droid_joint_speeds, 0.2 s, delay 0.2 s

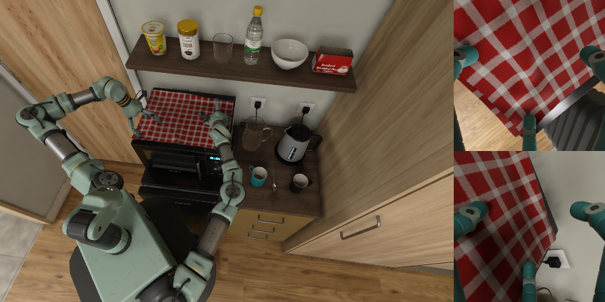R joints 85 -20 -91 47 70 -28 93, 626 365 289, 50 76 -42, 84 -30 45, 100, tips 0 -58 147, 50 29 146, -51 29 146. L joints 55 110 -55 111 -86 82 -67, 316 513 280, 29 -28 -91, 65 -64 41, 120, tips 0 68 146, 59 -35 146, -59 -33 147. Torso joints 488. Camera 174 -247 1173, 34 39 -86, 79 -62 3

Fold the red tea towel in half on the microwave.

[-0.02, 0.78, 0.17, 1.34, -0.50, -0.46, 0.65, 0.29, 0.000, 0.016, 0.001, 0.000, 0.000, 0.000, 0.022, 0.003, 0.003, -0.15, -0.16, 0.54, 0.23, -0.25, 0.29, 0.20, 0.15, 0.000, 0.000, 0.000, -0.001, 0.007, 0.000, 0.001, 0.024, 0.000, 0.000]
